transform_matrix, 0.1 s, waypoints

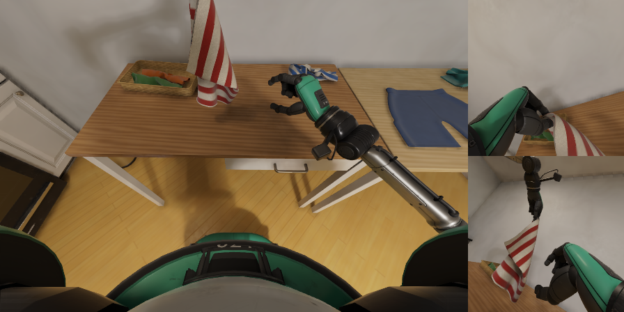R 478 -107 1042, 62 62 -48, 46 20 86, 28, tips 15 17 124, 15 76 125, 6 43 74, -10 41 66, -22 39 59. L 594 77 1235, 45 -5 -89, -87 -26 -43, 0, tips 15 -38 125, 17 -54 126, 6 -45 63, -10 -43 56, -22 -42 51. Base. Head 0 52. Camera 117 0 1306, 53 0 -85, 0 -100 0
right matrix: -0.631 0.464 0.621 0.478 0.758 0.200 0.620 -0.107 0.164 0.863 -0.479 1.042; gripper: 0.028; thumb: 0.015 0.017 0.124; index: 0.015 0.076 0.125; middle: 0.006 0.043 0.074; ring: -0.010 0.041 0.066; little: -0.022 0.039 0.059
left matrix: 0.208 -0.867 0.452 0.594 -0.965 -0.256 -0.048 0.077 0.157 -0.427 -0.891 1.235; gripper: 0.000; thumb: 0.015 -0.038 0.125; index: 0.017 -0.054 0.126; middle: 0.006 -0.045 0.063; ring: -0.010 -0.043 0.056; little: -0.022 -0.042 0.051
base: 0.000 0.000 0.000
head: -0.001 0.906

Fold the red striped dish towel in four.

right matrix: -0.594 0.370 0.715 0.471 0.803 0.327 0.498 -0.083 -0.049 0.870 -0.491 1.046; gripper: 0.027; index: 0.015 0.077 0.125; middle: 0.006 0.043 0.073; little: -0.021 0.040 0.059
left matrix: 0.275 -0.847 0.456 0.598 -0.948 -0.317 -0.016 0.073 0.158 -0.428 -0.890 1.236; thumb: 0.017 -0.061 0.117; index: 0.020 -0.033 0.117; ring: -0.011 -0.044 0.055; little: -0.021 -0.041 0.052
head: 0.015 0.894
